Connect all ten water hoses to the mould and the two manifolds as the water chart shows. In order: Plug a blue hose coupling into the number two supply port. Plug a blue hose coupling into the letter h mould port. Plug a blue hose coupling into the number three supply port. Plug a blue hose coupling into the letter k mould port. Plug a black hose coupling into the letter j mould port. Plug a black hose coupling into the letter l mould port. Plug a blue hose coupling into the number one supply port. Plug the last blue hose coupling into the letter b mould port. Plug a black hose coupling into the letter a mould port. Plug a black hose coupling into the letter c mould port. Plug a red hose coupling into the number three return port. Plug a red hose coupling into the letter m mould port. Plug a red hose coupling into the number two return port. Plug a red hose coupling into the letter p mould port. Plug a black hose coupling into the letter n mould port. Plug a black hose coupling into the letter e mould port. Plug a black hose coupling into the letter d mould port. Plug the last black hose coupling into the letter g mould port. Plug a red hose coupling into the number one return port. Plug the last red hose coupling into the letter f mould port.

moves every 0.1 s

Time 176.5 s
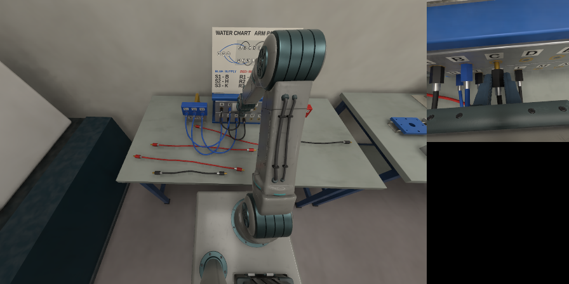C555 R538648410501582557600500498018e535532320 E500555

R500500503
R501499504
R501499505
R500499506
R500500507
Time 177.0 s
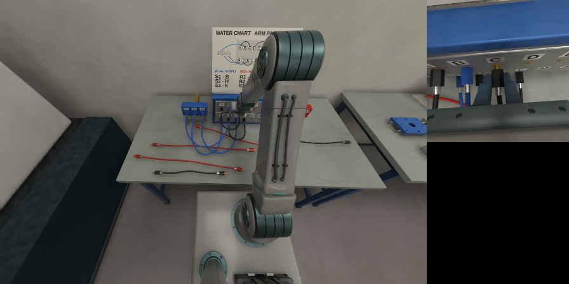C555 R537648411501582557600500498018e536532322 E500555

R500500507
R501500508
R501500509
R501500511
R501500512
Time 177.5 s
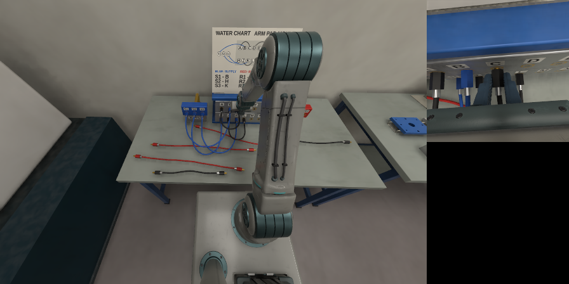C555 R538648413501583556600500498018e536533323 E500555

R501499511
R501499510
hold
hold
R500499506
R500499501
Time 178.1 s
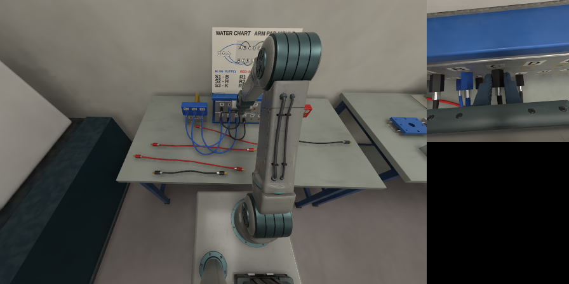C555 R538648413501583556600500498018e536533323 E500555

R500499498
R501499496
R501499496
hold
hold
hold
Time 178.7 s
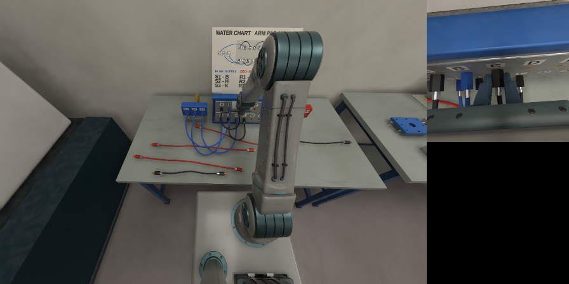C555 R538648412501582557600500498018e536533322 E500555

hold
R500499498500500500515
R500499499500500500512
hold
R501500500
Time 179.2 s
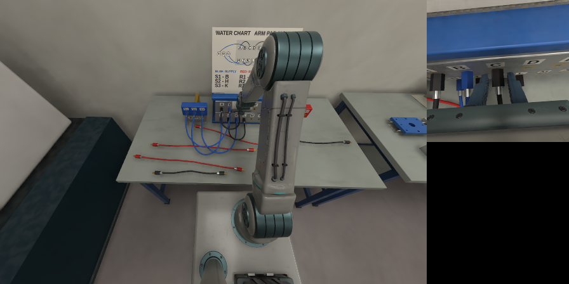C555 R537648413501582558600500498030e536533322 E500555

hold
hold
hold
hold
R499492495500500501504
R499483488
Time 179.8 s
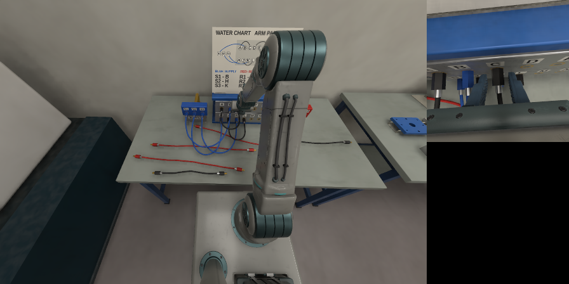C555 R538646411501582557600501498034e536532321 E500555

R501475477500501500500
R504475469500503500500
R513483468500510500500
R523492472499516500500
R525498480499519500500
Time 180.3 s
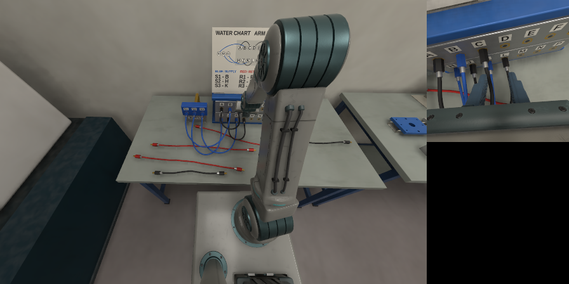C555 R544637397510582556598501482034e531524306 E500555

R526499485500520500500
R526500486500520499500
R526500486500520499500
R526499487500520499500
R526499487500520500500
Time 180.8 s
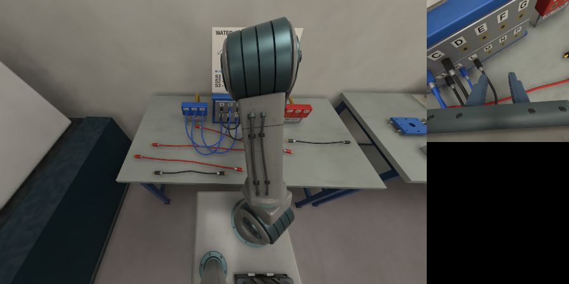C555 R557637390529582549585501448034e516525305 E500555

R526500486499520500500
R526501485499520499500
R525502484500519499500
R525503483500519500500
R525505483500520500500
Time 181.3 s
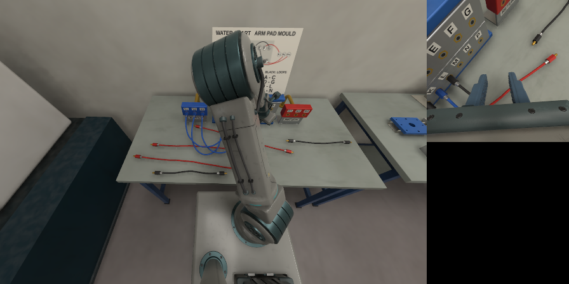C555 R571637382544582536562501422034e505530308 E500555

R524506484500520499500
R523508484500519499500
R524509483500519500500
R526511483500520500500
R524513485499520500500
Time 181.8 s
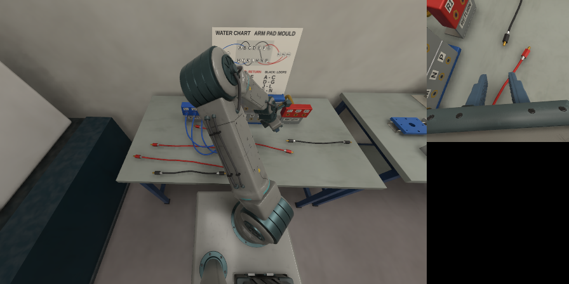C555 R583642373554582518531501405034e498539317 E500555

R524515485499520500500
R525517485500519500500
R527519485500519500500
R528521486500519500500
R530526488500519500500
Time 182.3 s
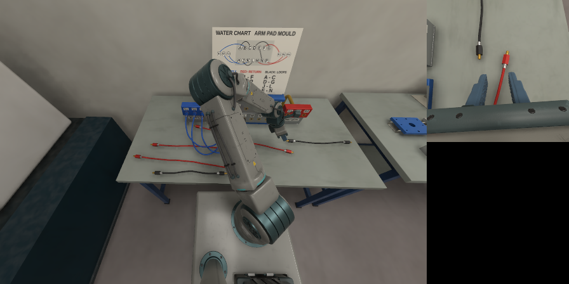C555 R597652365557582498496500400034e500552332 E500555

R530529490500518500500
R526531492500515500500
R521530494500511500500
R516524496500508500500
R512516498500505500500
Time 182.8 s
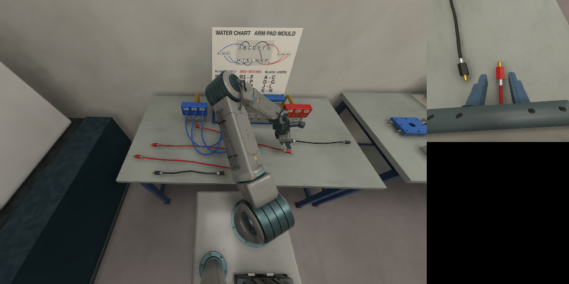C555 R609667362555582485474500404034e509566346 E500555

R506508499
hold
hold
hold
R501504499500501500503
R503509497500502500500
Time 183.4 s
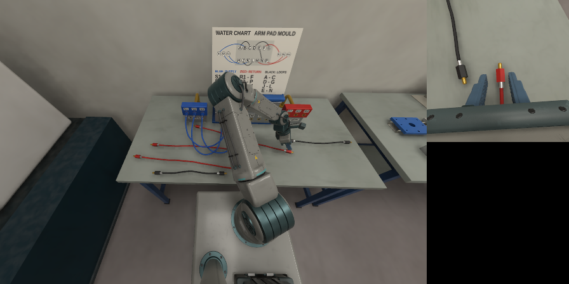C555 R610669362555582484472500404038e511569348 E500555

R505515496500502500495
R505519495500502500500
R505520496
R503518499
R502514500
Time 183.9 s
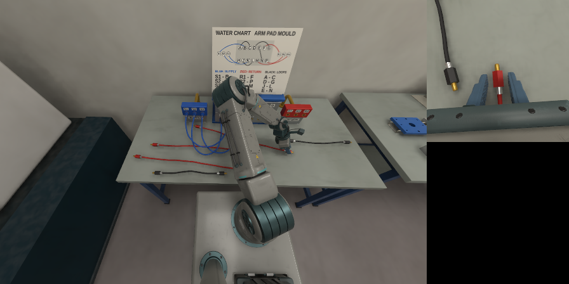C555 R612678360555582483470500405033e514574352 E500555

R501510500
hold
hold
R500500500
R500500500500500500467
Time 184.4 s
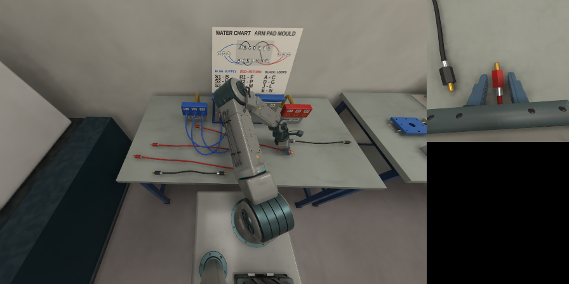C555 R613680360555582483470500405033e515576353 E500555

hold
hold
hold
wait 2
R506492499
R514484498500499500500
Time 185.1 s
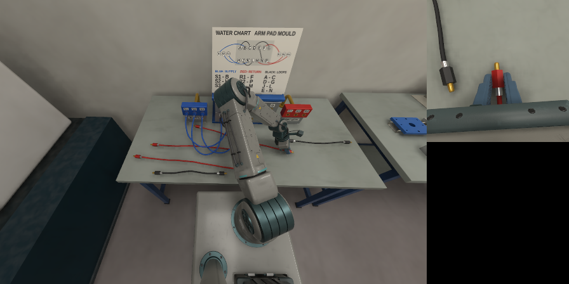C555 R613679360555582483470500405019e516575352 E500555

R524475498500498500500
R533469499501497500500
R538470502500495500500
R542474506500494500500
R544479511500494500500
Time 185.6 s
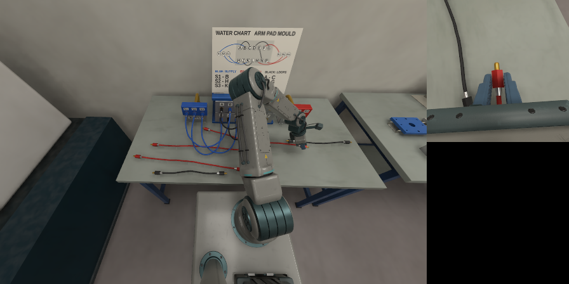C555 R630665361555582487476500403019e529565350 E500555

R545480514500494500500
R544483515500493499500
R543484516501492499500
R543483515501492500500
R544479513500492500500
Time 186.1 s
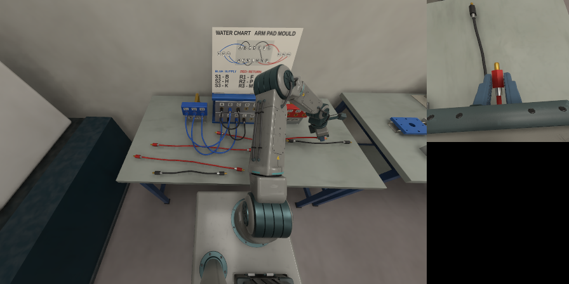C555 R653656368557582494489500401019e548563348 E500555

R543476512500493500500
R542473511501493500500
R541472510501494500500
R540472510500494500500
R538472511500494500500
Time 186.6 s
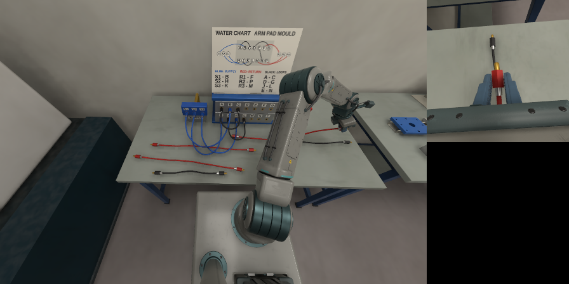C555 R675643374557582500501500400019e566561343 E500555

R537470510500494500500
R536469508501493500500
R536469508501492500500
R536469510501490500500
R534470512500488500500
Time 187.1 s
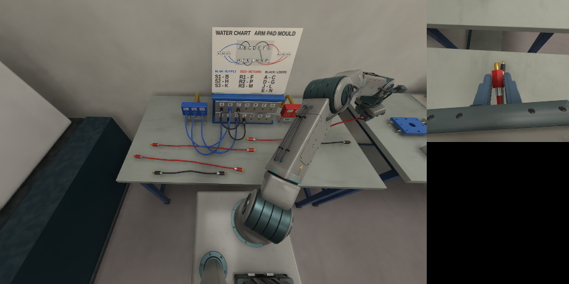C555 R694627379556582509514500401019e584563335 E500555

R520480512500485499500
R505491511501483499500
R492497510501481500500e501487490
R486500509500481500500
R482502508500481500500
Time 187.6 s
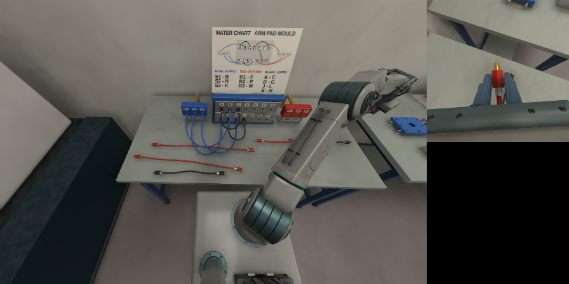C555 R697622385552582526544501410019e590561329 E500555

R479502507500481500500
R477501506500481501500
R475502507500481501500
R474501507500481501500
R473501507500481500500
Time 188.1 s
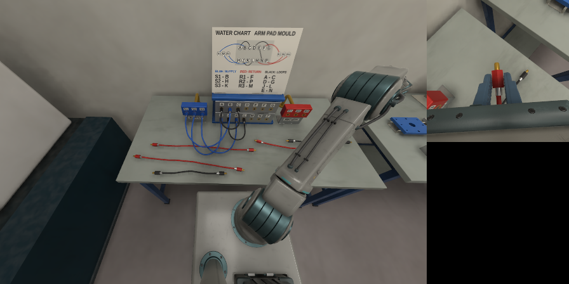C555 R686623388541582540569501428019e589551320 E500555

R472501506500481500500
R470503507500481500500
R466507507500481501500
R462513507500482501500
R460520506499483500500
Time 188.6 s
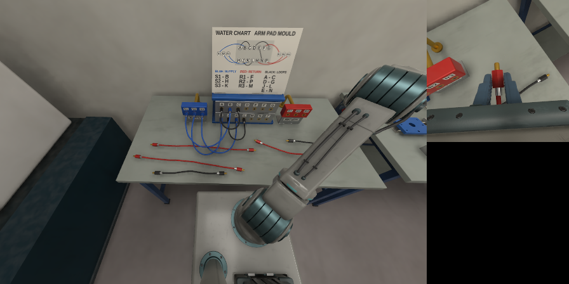C555 R668626392524582553591501458019e589544312 E500555

R459525506499483500500
R460530507500484501500
R463534508500486501500
R468538509500487500500
R473540511500487500500
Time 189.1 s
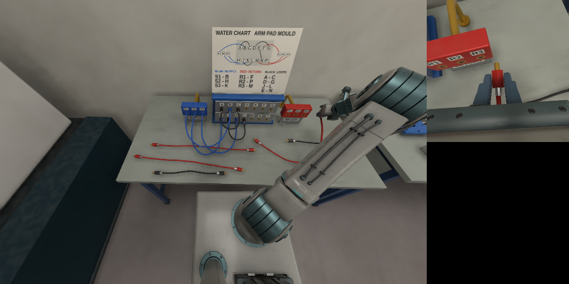C555 R648642396509582557599500484019e593545309 E500555

R482539511500489500500
R489535510500492500500
R493527507500495500500
R496519504500497500500
R499510501
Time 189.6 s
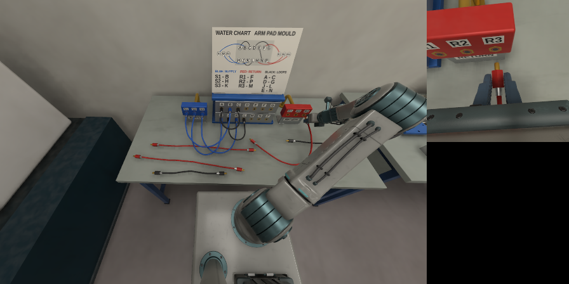C555 R642658400501582557600500498019e600555312 E500555

hold
hold
hold
hold
hold
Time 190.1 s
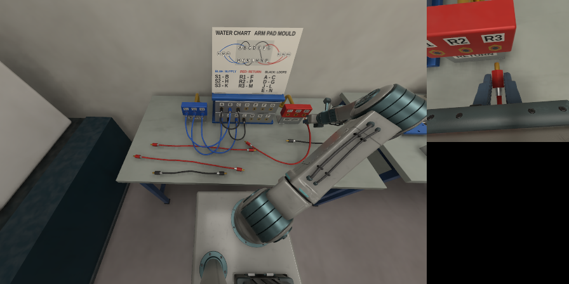C555 R642659400501582557600500498019e601555312 E500555

hold
hold
hold
hold
R500499502
R500497504
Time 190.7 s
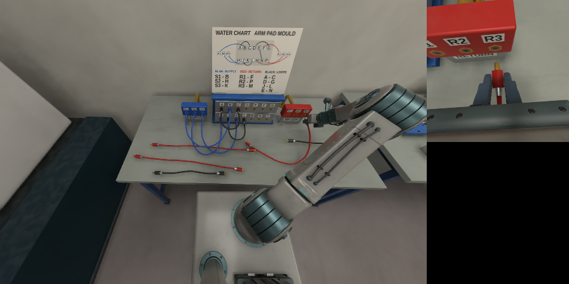C555 R642659401501582558600500498019e601556312 E500555

R500496505
R500496504
R501498504
R501499505
R500500506
